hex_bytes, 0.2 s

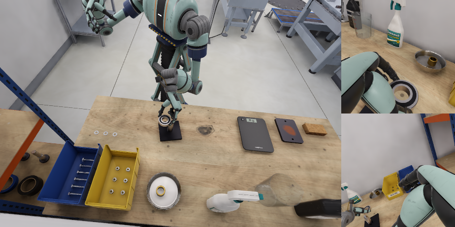R -284 399 809, 75 52 -42, -47 -4 -88, 96, tips 15 -12 123, 21 106 124, 4 106 125, -13 107 122. L 21 662 437, -42 78 -47, -75 -1 66, 36, tips 17 -12 125, 17 -80 126, 6 -44 63, -10 -43 56. Camera 797, 6 81 58, 100 -7 0

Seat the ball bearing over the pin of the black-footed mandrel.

8008008008008008000008008008008008008008008008008008008006FE75178082D7EB7BFC92800800800800800800800800800800800800
